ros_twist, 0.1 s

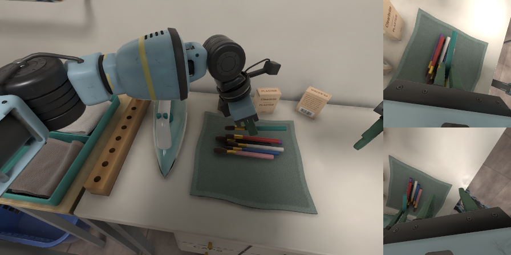R 420 -285 1011, 0 0 -100, -79 -62 0, 56. L 533 -94 925, -1 -48 -88, -99 -13 8, 11. Base. Head 9 49. Camera 200 12 1283, 65 10 -75, 15 -99 0

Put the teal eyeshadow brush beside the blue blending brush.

right_twist: {linear: {x: 0.000, y: 0.000, z: 0.000}, angular: {x: 0.00, y: 0.00, z: 0.00}}
right_gripper: {position: 0.056}
left_twist: {linear: {x: 0.006, y: -0.020, z: -0.068}, angular: {x: 0.04, y: -0.21, z: -0.44}}
left_gripper: {position: 0.006}
cmd_vel: {linear: {x: 0.000, y: 0.000}, angular: {z: 0.00}}
head: {pan: 0.00, tilt: 0.00}
